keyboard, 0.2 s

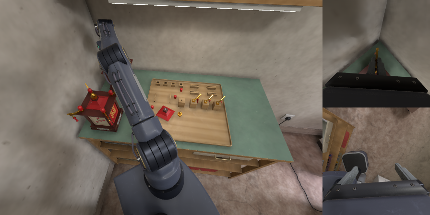R 545 375 -307, 0 100 0, 47 0 -88, 110. L -333 521 781, -28 89 35, 79 0 62, 5. Base. Head 62 55. Camera 723, 0 82 57, 100 0 0

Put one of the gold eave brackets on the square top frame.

L> f2 x5
